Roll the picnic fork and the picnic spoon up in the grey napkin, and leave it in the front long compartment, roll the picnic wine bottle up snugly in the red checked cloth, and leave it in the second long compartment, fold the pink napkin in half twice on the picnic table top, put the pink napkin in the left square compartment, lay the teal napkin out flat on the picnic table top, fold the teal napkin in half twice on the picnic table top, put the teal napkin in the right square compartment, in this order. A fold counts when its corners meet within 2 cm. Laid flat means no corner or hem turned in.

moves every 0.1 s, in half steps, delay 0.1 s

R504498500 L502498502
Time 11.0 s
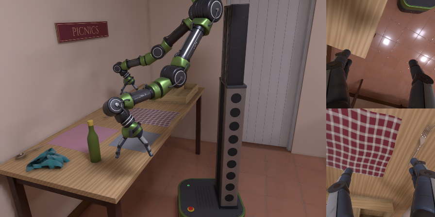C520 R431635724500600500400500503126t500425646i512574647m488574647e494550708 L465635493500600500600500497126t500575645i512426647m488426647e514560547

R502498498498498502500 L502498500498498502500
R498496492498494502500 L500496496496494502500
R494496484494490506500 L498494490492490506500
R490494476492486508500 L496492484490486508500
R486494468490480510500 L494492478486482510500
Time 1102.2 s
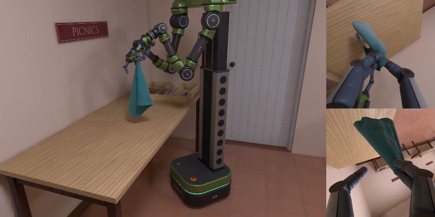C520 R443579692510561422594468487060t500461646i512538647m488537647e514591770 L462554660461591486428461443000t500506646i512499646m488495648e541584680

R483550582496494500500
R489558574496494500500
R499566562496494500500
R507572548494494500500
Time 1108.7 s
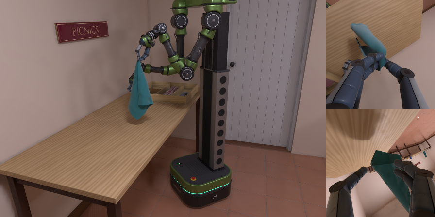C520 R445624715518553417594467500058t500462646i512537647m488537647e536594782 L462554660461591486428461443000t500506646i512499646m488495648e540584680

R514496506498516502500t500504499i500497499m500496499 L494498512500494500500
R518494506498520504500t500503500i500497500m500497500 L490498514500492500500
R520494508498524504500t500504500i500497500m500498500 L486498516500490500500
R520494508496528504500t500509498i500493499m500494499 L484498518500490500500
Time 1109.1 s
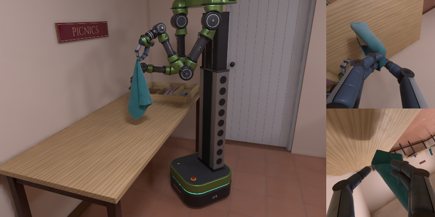C520 R447624716510553416594468491043t500470645i512530646m488529646e543593784 L460554662462591485430461440000t500506646i512499646m488495648e539584682

R520494508496532504500t500501500i500499500m500499500 L484498520500490500500
R520494508496532504500t500505498i500496499m500495499 L484500520500488500500
R520494506496532504500t500498501i500500501m500500501 L484498520500488502500
R520494504496532506500 L484498518500488502500
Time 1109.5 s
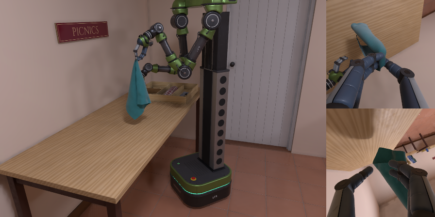C520 R450623717493551414592470475034t500475644i512526646m488526646e553592788 L457554665463591482434461436000t500506646i512499646m488495648e536582685

R520494504496532506500m500501501 L482498520500488500500
R520494502496532506500 L482500520500488500500
R520494502496532504500 L482498520500488500500
R518496500496532506500 L482498520500490500500
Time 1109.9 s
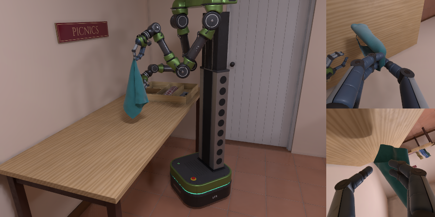C520 R452622717476549416587472459036t500473645i512526647m488526647e560590794 L454554669464591480439461432000t500506646i512499646m488496648e534581687

R516496498496530508500 L482496518500490500500
R514496496492526514500 L482498520500490500500
R514496496490522520500 L482498520500488500500
R514498496488518524500 L482498520500488500500
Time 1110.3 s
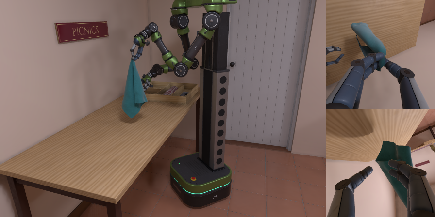C520 R454622717460545420580475446036t500473645i512526647m488526647e562588801 L451554672466591478443461428000t500506646i512499646m488496648e531579690

R514496494488516526500 L482500520500488500500
R514498494488516526500 L480498518500488502500
R514498492488516526500 L482498518500488502500
R514498492488516528500 L482498518500488500500
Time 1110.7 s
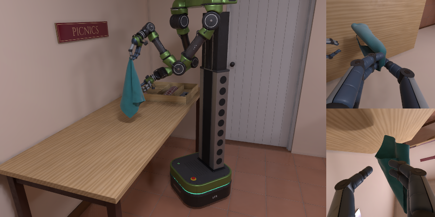C520 R456622717447534423577483439036t500473645i512526647m488526647e561586807 L447554675467591475448461424000t500506646i512499646m488496648e528576692

R514498492486516528500 L482498518500488500500
R512498492486516528500 L482498518500488500500
R512496492486516528500 L482498518500490500500
R510496490488516528500 L482496520500490500500
